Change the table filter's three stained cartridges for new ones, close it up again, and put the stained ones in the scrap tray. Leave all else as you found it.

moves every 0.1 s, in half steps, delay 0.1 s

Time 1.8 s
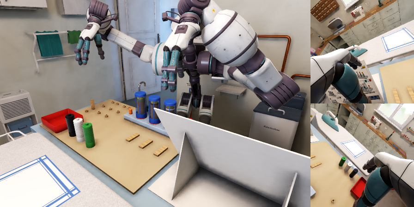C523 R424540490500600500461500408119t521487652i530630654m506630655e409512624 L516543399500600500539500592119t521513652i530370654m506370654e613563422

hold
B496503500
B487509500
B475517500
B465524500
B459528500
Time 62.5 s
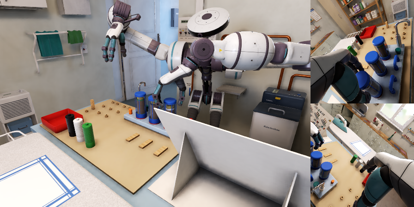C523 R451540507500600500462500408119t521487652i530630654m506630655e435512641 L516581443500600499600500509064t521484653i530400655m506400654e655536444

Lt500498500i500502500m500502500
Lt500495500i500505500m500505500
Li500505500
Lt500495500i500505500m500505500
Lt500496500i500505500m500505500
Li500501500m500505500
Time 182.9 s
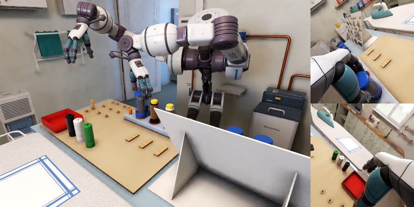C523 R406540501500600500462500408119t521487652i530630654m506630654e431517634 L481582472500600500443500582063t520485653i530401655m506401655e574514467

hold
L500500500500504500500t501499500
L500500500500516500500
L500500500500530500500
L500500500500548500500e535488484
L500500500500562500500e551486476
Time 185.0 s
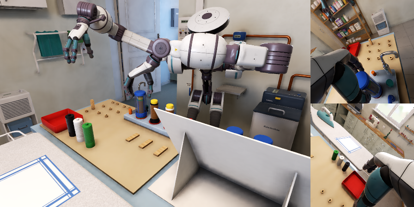C523 R406540501500600500461500408119t521487652i530630654m506630654e431516635 L481582472500600499597500476064t521484653i530400655m506400655e617539443

L500500500503564499500e455544503
L500502500503544499500
L500500500501524498500
hold
hold
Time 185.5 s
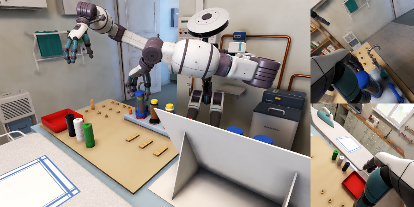C523 R406540501500600500462500408119t521487652i530630654m506630654e431517635 L481582472499600500573501432064t521484653i530400655m506400655e607551443

Lt500499500i500501499m499502499
L500500500t500495500i500505499m499505499
Li500505500m500505500
Lt500495500i500505500m500505500
Lt500496500i500504500m500505500
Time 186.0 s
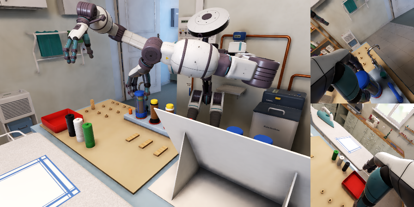C523 R406540501500600500462500408119t521487652i530630654m506630654e431517635 L481582472500600500573500432055t522480653i530405654m506404654e607550443

Lt500496500i500505500m500505500
Lt500501500i500499500m500505500
L500500500500494500500m500505500
L500500500500486500500t500496500i499502500m500501500
L503500499500476500500t501484498i499510499m500503499
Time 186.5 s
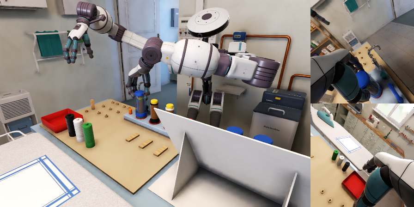C523 R406540501500600500462500408119t521487652i530630654m506630654e431517635 L481582472500600500575500434052t521480653i530405654m506410655e607550443

L503498499500468500500t502473495i499516497m500506498e528476496
L500498500500460500500t503471493i500518496m500509497e531466498
L500498500499452502500t503471493i500520496m501511497e535458500
L500498500499444502500e536448502
L500498500499440502500e526442506
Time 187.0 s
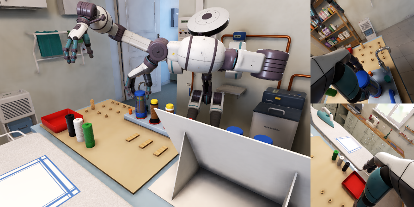C523 R406540501500600500462500408119t521487652i530630654m506630654e431517635 L481582472500600500594500466047t521476653i531407654m506411654e614543442

L498498499500440500500e519438510
L498498499500438500500
L500498500499438502500
L499498502497438501500
L499498502498438499500e477442523
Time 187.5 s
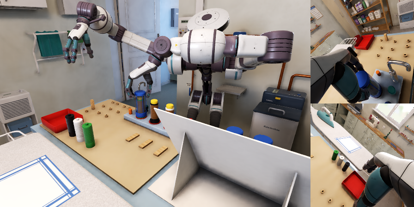C523 R406540501500600500462500408119t521487652i530630654m506630654e431517634 L481582472500600501597500524047t521477653i531408654m506411654e618527445

L497498501500438500500e470446524
L497498501500438500500e461452525
L499498502498438499500e454456526
L497498501498438499500t505470493m500509497e447476523
L497498501498438499500e442504515
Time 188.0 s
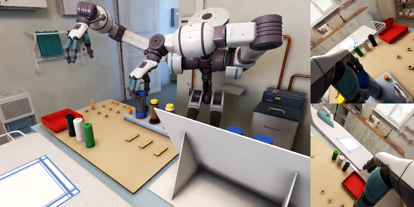C523 R406540501500600500462500408119t521487652i530630654m506630654e431517635 L481582472499600501568500574047t520477653i531408654m506411654e610514452

L498498499499438497500
L496498498499438497500
L496498500499438497500
L496498500499438497500e435486531
L496498498499438497500e436486534
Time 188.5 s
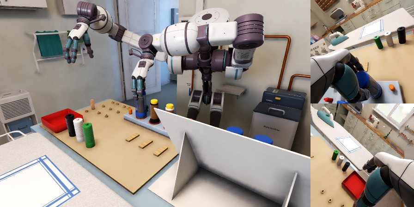C523 R406540502500600500462500408119t521487652i530630654m506630654e431517634 L481582472499600501515500599047t520477653i531409654m505412654e595513457

L496498500499438497500e438492533
L496500498499440497500e443508526
L496500498501444498500t507470493e449524518
L496500498501452498500
L496498498501460498500
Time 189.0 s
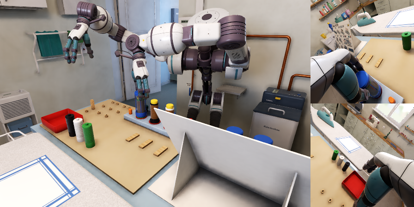C523 R406540502500600500462500408119t521487652i530630654m506630654e431517634 L481582472499600500461500592047t520477653i531409654m505412654e580514463

L496498498501470498500
L497498497501478498500
L497498497501486498500
hold
hold
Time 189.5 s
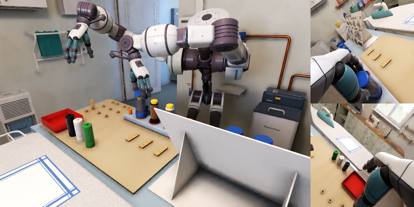C523 R406540502500600500461500408119t521487652i530630654m506630654e431517634 L481582472500600500442500582047t520477653i530409654m505411654e574516466

Lt505481497i499511498m500505499
Lt501497500i500502500m500501500
Lt500501500i500499500m500499500
hold
Lt501500500i500499500m500499500
Lt501500500i500499500m500499500
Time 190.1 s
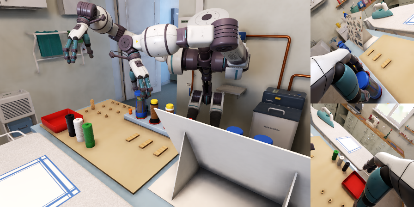C523 R406540501500600500462500408119t521487652i530630654m506630654e431517634 L481581472500600500442500581051t519480653i530408655m505410655e574516466

Lt501503500i500496500m500496500
Lt502506500i500492500m501490500
Lt502505500
Lt501502500i500497500m501495500
hold
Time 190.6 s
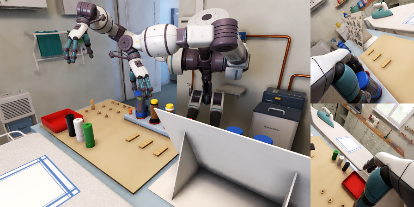C523 R406540501500600500462500408119t521487652i530630654m506630654e431517634 L481581472500600500442500582065t521485653i530400655m506400655e574516466

Lt500499500
L502500501500506500500
L502500501500518500500
L500502500500532500500
L500502500500550500500e537488483
L500500500499564502500i499500500e554486475
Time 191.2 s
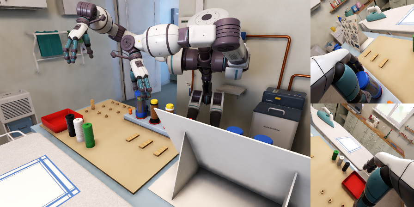C523 R406540501500600500462500408119t521487652i530630654m506630654e431517634 L481582472500600500454500589064t521484653i530400655m506400655e576516465

L502498501499578502500e569492466
L502500501502588501500e581504458
L500500500502592501500e589516455
L501500498501592503500e593526455
L501500498501592503500e590538456
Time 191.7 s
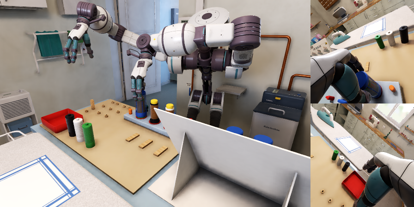C523 R406540501500600500462500408119t521487652i530630654m506630654e431517635 L481582472501600499526500597064t521484653i529400655m506400655e594515456

L501500498504592502500e585548458
L503500499504590502500e576556463
L503500499503586503500e564548471
L501500498503580503500e548540479
L499498497503576503500e531544483
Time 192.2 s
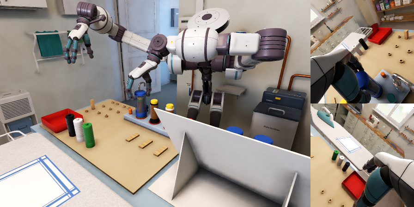C523 R406540501500600500462500408119t521487652i530630654m506630654e431517635 L481582472501600499590499544064t521484653i529400655m506400655e614526446

L501502498504574502500
L499498497504572502500
L500500500503574499500
L500500500503576499500
L499500502503576499500e454560500
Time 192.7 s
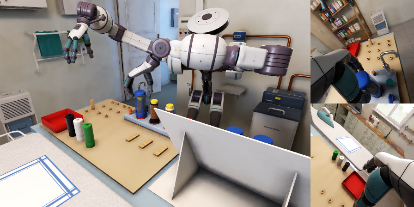C523 R406540501500600500462500408119t521487652i530630654m506630654e431517635 L481582472500600499597500475064t521484653i529400655m506400655e616541442

L500502500503562499500e455540505
L499502502503542499500e463524506
L500500500503522499500
L500500500
hold
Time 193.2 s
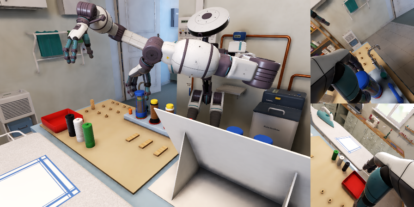C523 R406540501500600500461500408119t521487652i530630654m506630654e431516635 L481582472499600500574501432064t521484653i529400655m506400655e607551443

Lt500498500i500501500m500502500
Lt500495500i500505500m500505500
Lm500505500
Lt500496500i500505500m500505500
Lt500496500i500505500m500505500
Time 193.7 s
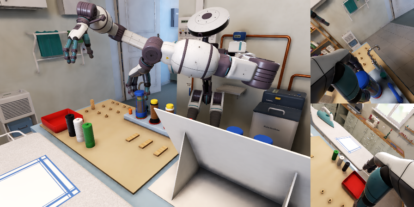C523 R406540501500600500462500408119t521487652i530630654m506630654e431516635 L481582472500600500574501432055t521480653i529405655m506405655e607551443

Lt500496500i500505500m500505500
Lt500501500i501500500m500505500
Lt500496499i500503499m500501499
Lt501485497i500510498m500504498
Lt502474495i500517497m500507498
Lt502472494i500519497m500509498
L500498500500494500500t503472494i499520496m500510498
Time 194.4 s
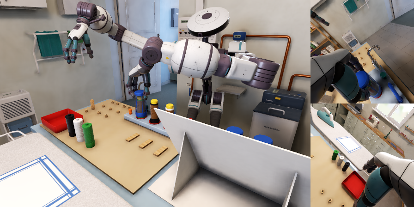C523 R406540501500600500462500408119t521487652i530630654m506630654e431516635 L481582472500600501574501432048t521476653i530407654m506409654e607551443

L500498500500486500500
L500498500498476499500m500510497
L500498500498468499500
L500498500500458500500e534466497
L502498501500450500500e538454498
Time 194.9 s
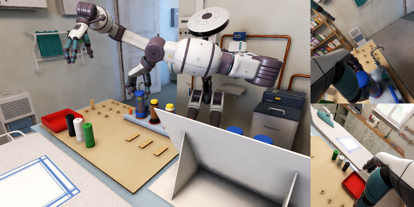C523 R406540501500600500462500408119t521487652i530630654m506630654e431516635 L481582472500600500584500446047t522476653i529408655m505410654e610549442

L502500501500444500500e534448501
L500500500499440502500e528442505
L500500500499440502500e518440510
L500500500500438500500e510438513
L500502500500438500500
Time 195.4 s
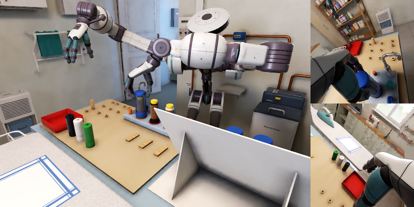C523 R406540501500600500462500408119t521487652i530630654m506630654e431517635 L481582472500600501600500496047t522477653i529408655m505411654e618534443

L499502502498438499500
L499500502498438499500t502471493m501508498
L497500501498438499500e467450523
L498500499498438499500e460450527
L498500499498438499500e453456528
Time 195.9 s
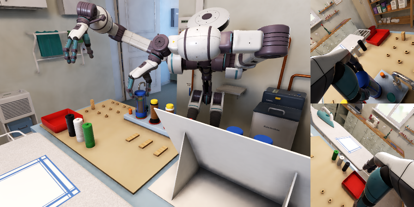C523 R406540501500600500462500408119t521487652i530630654m506630654e431517634 L481582472500600501585500552047t521477653i529408654m505411654e614521448

L498500499498438499500e446462529
L498500499499438497500e441464532
L496500498499438497500e436488523
L496500498499438497500e433514515
L498502499499438497500
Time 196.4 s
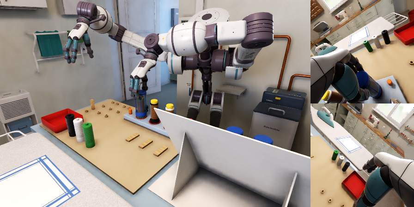C523 R406540502500600500462500408119t521487652i530630654m506630654e431517634 L481581472499600501542500591047t520477653i530409654m505411654e601512455

L497502501499438497500
L497502501499438497500
L498502499499438497500e439496531
L498502499501440498500e444498531
L498502499501444498500
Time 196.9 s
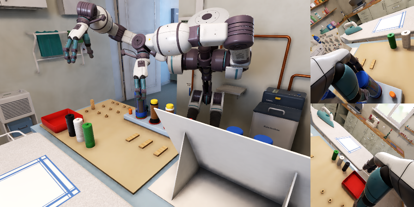C523 R406540501500600500462500408119t521487652i530630654m506630654e431517634 L481581472499600500485500599047t519477653i530409654m505411654e585513461

L496500498502454496500
L496500498502462496500t506471493
L498500499501470498500
L498500499501478498500
L499498497501488498500
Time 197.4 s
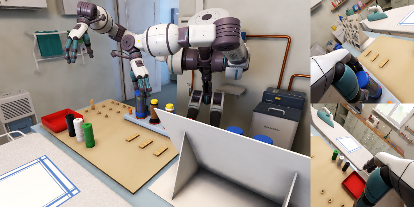C523 R406540501500600500462500408119t521487652i530630654m506630654e431517634 L481581472499600500447500585047t519477653i529409654m505411654e575515465

hold
L498500499
Lt507471493
Lt506476495i500515497m501507498
Lt502491499i500506499m500503499
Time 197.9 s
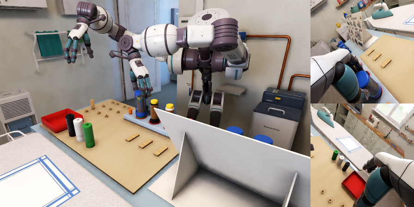C523 R406540501500600500462500408119t521487652i530630654m506630654e431517634 L481581472500600499442500582047t519477653i529409654m505411654e574516466

Lt499500500i500499500m500499500
Lt499500500
Lt500500499i500499500m500499500
Lt501500500i500499500m500499500
Lt501502500i500497500m500497500
Lt502505500i500494500m500492500
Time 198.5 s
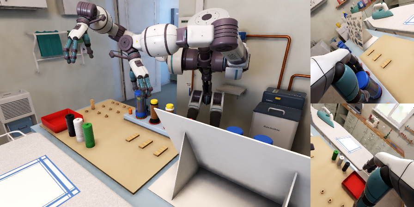C523 R406540501500600500462500408119t521487652i530630654m506630654e431517634 L481581472500600499442500581052t518480653i530406655m505408654e574516466

L500500500t503506500i500494500m501491500
Lt502503500m501494500
hold
hold
L500500500500502500500m500501500
L500500500500512500500t500499500
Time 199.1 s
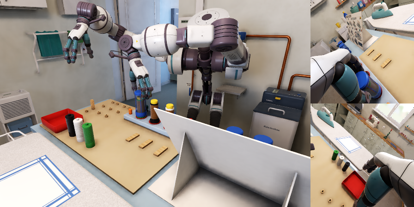C523 R406540501500600500462500408119t521487652i530630654m506630654e431517634 L481581472500600500442500582065t521485653i530400655m506400655e574516466

L500502500500526500500e518488493
L500502500500544500500e532486485
L502500501500558500500e546488478
L502500501502572501500e563494468
L501498498501586503500e579500462
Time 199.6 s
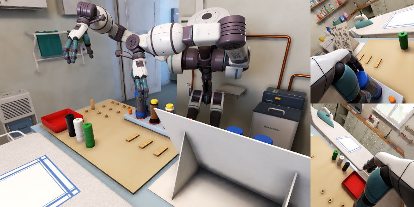C523 R406540501500600500462500408119t521487652i530630654m506630654e431517635 L481582472501600500477501597063t521484653i530400655m506400655e580514463

L501500498501592503500e588510457
L502500501501592503500e591524454
L502498501501592503500e590534456
L502502501502592501500e586546456
L502500501504590502500e580552460
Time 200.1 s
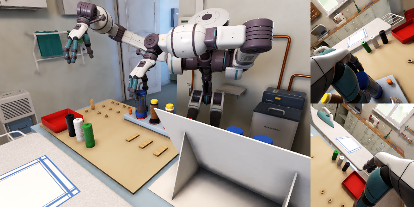C523 R406540501500600500462500408119t521487652i530630654m506630654e431517634 L481582472501600499559500581063t521484653i530400655m506400655e602517453

L501500498503588503500e569554466
L501502498503584503500e556544476
L502498496504578502500e538542481
L501500498504574502500e523554481
L501498498504572502500e506566481
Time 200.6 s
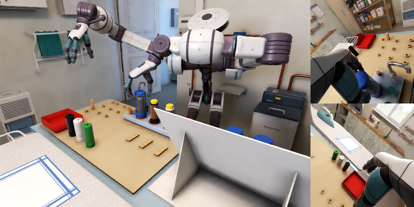C523 R406540501500600500462500408119t521487652i530630654m506630654e431517634 L481581472501600499599499515063t521484653i530400655m506400655e617529445

L501502498502572501500e491574485
L499504497502576501500e473572491
L498502499503578499500e458566497
L498496499503570499500e451550503
L499500502503550499500e456536505
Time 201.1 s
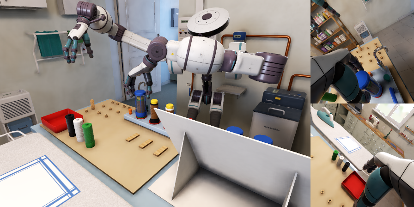C523 R406540501500600500462500408119t521487652i530630654m506630654e431517635 L481581472499600499585500447063t521484653i530400655m506400655e613546442

L498498499503530499500e472518505
L500500500
hold
hold
Lt500496500i500503500m500504500
Lt500495500i500505500m500505500
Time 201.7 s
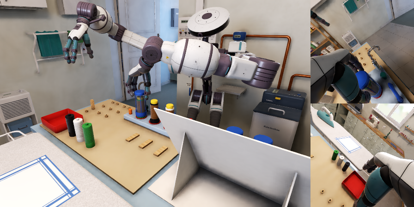C523 R406540501500600500462500408119t521487652i530630654m506630654e431516635 L481581472500600500573501432063t521484653i530400655m506400655e607551443

Lt500495500i500505500m500505500
Lt500496500i500505500m500505500
Lt500496500i500505500m500505500
Li501500500m500505500
L500500500500496500500t500502500i500499500m500505500
